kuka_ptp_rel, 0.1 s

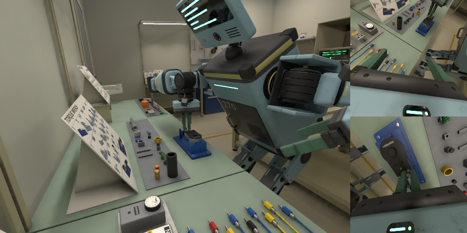R joints 119 22 -83 128 -89 97 29, 341 -50 91, 0 -1 -100, 98 -22 0, 10. L joints 135 127 -88 128 140 -78 -64, 274 405 195, 34 -75 -58, -91 -41 0, 110. Torso joints 329. Base. Camera 631 651 368, -31 -91 -28, -94 34 -6

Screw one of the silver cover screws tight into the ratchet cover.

R: PTP_REL {A1 -0.17, A2 0.20, A3 0.12, A4 0.20, A5 -0.44, A6 0.14, A7 -9.24}
